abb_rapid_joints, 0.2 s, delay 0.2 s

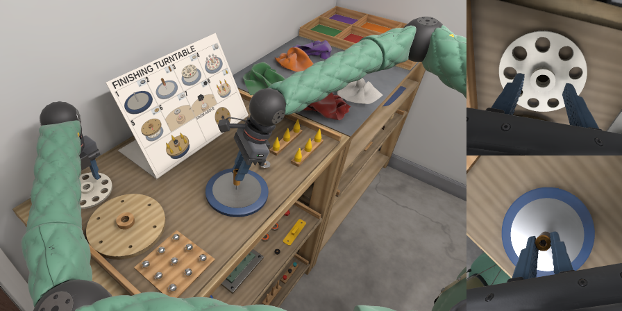R joints 94 23 -97 109 85 -64 18, 692 143 90, 11 32 -94, 94 -34 0, 19. L joints 78 46 -74 68 -101 93 -148, 955 475 50, -1 0 -100, 21 -98 0, 56. Torso joints 629. Camera 162 564 761, 59 -45 -67, -61 -80 0
T_ROB_R: MoveAbsJ [94.0,22.9,-97.3,109.0,85.2,-63.9,17.5], vmax, fine, tool0;
T_ROB_R: g_MoveTo 19.1;
T_ROB_L: MoveAbsJ [78.1,46.4,-74.3,68.0,-100.6,93.2,-147.9], vmax, fine, tool0;
T_ROB_L: g_MoveTo 56.1;
Set_torso [629.1];

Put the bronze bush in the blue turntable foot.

T_ROB_R: MoveAbsJ [93.1,22.7,-98.4,108.8,84.0,-63.2,17.7], vmax, fine, tool0;
T_ROB_R: g_MoveTo 0.0;
T_ROB_L: MoveAbsJ [77.2,46.3,-74.3,67.7,-100.7,91.9,-148.2], vmax, fine, tool0;
Set_torso [627.2];
